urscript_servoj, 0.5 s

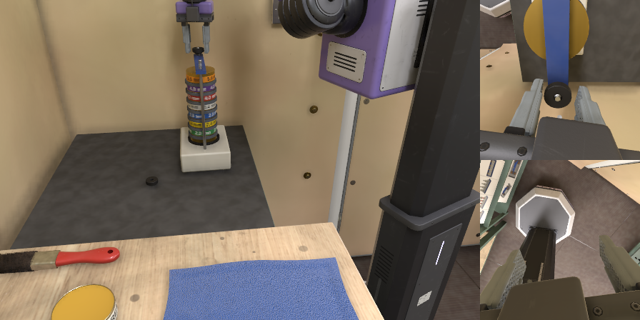R joints 154 31 56 136 -23 -74 77, 290 -80 1126, 0 0 -100, 34 -94 0, 94. L joints 157 -2 -12 108 23 -58 147, 475 313 1092, 0 0 -100, 54 84 0, 42. Torso joints 825. Base. Camera -528 729 1339, 76 -42 -49, -48 -88 -1
servoj([2.6962, 0.5389, 0.9774, 2.3744, -0.4048, -1.2878, 1.3427]) # right
rq_move(0) # right
servoj([2.7386, -0.0286, -0.2042, 1.8930, 0.4089, -1.0047, 2.5709]) # left
rq_move(141) # left
set_torso([0.825])
set_base([0.000, 0.000, 0.0000])

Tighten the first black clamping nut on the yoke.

servoj([2.7398, -0.0333, -0.1988, 1.8961, 0.4102, -1.0027, 2.5734]) # left
rq_move(201) # left
set_base([0.000, 0.000, 0.0003])
